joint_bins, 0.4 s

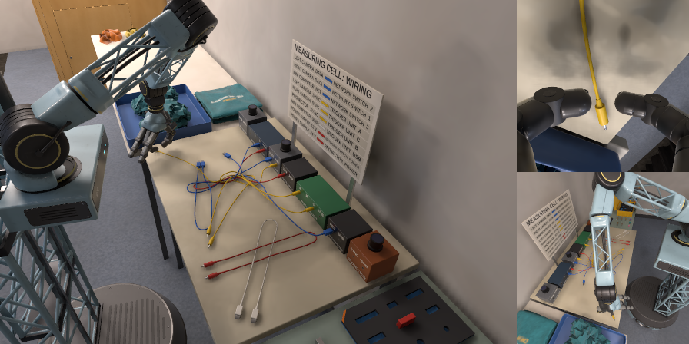R joints -22 63 51 116 -71 46 -103, 310 492 32, -6 -5 -100, -75 -66 8, 21, tips 0 -23 158, 30 125 157, 0 22 160, -30 125 157. Torso joints 606. Base. Camera 413 -843 909, 19 76 -62, 97 -23 1

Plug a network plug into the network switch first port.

126 117 126 138 115 120 145 53 128 128 128 128 128 128 128 128 128 128 128 128 128 128 128 128
